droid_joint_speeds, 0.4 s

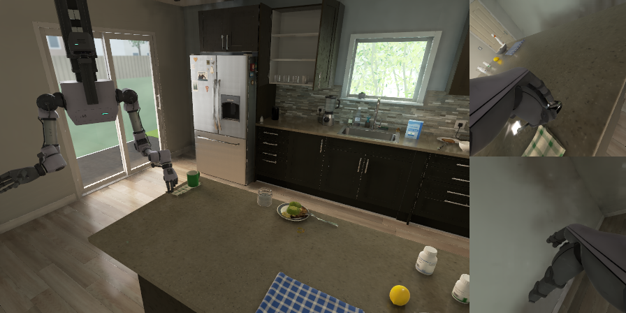R joints 5 8 118 113 86 -41, 498 -437 324, 78 -59 -20, -60 -80 0, 96, tips 15 -12 123, 26 105 124, 5 106 126, -16 106 122, -40 102 103. L joints -2 6 99 10 -59 -5, 479 292 65, 2 -1 -100, -100 9 -2, 15, tips 15 -30 124, 22 -61 125, 5 -60 125, -12 -42 58, -28 -40 53. Torso joints 683. Base. Camera 1868 -134 852, -77 51 -37, 55 83 0

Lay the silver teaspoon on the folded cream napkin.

[0.00, 0.00, 0.00, 0.00, 0.00, 0.00, 0.00, 0.000, 0.000, 0.000, 0.000, 0.000, 0.000, 0.000, 0.000, 0.000, 0.000, 0.000, 0.000, 0.000, 0.000, 0.000, 0.02, -0.03, -0.09, -0.46, -0.11, 0.78, 1.00, 0.000, 0.000, 0.000, 0.000, 0.000, 0.000, 0.000, 0.000, 0.000, 0.000, 0.000, -0.003, 0.000, 0.000, 0.000, 0.000, 0.000, 0.000, 0.000]
